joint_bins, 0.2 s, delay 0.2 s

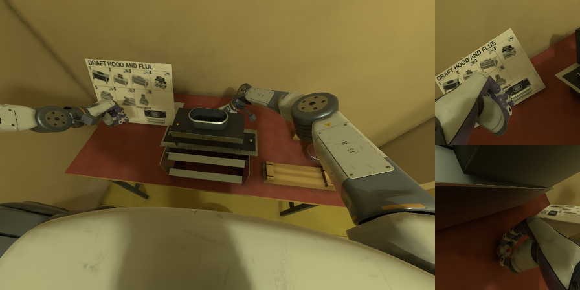R joints 79 -1 -121 35 -26 58 68, 620 49 22, 18 11 -98, -50 87 0, 16, tips 14 29 124, 24 60 126, 6 59 125, -10 40 61, -21 40 55. L joints -8 117 -33 118 122 11 -6, 469 430 183, 25 -19 -95, -97 4 -26, 0, tips 21 -44 80, 17 -48 125, 6 -44 74, -10 -40 66, -22 -39 59. Torso joints 650. Base. Camera 119 9 627, 53 7 -85, 13 -99 0

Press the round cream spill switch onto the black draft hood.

136 132 128 139 127 126 134 3 128 128 128 128 128 128 128 128 128 128 128 128 128 129 127 128 128 128 128 128 128 128 0 128 128 128 128 128 128 128 128 128 128 128 128 128 128 128 128 128 128 128
